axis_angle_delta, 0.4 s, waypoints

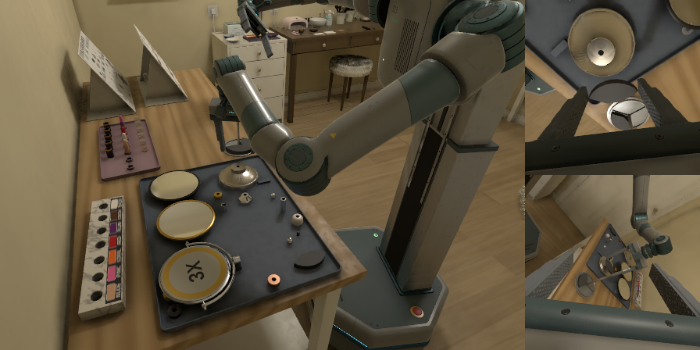R 454 -404 307, -10 94 -34, 61 32 72, 128. L 559 -36 87, -5 -20 -98, 97 -24 -1, 83. Base. Camera 583 848 614, -9 -81 -58, -99 11 0

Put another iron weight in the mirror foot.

right position: 0.0 0.0 0.0
left position: 0.7 -8.6 -0.6; rotation: 0.01 -0.21 -0.98 2.0; gripper: 7.3
base: 0.0 0.0 0.0
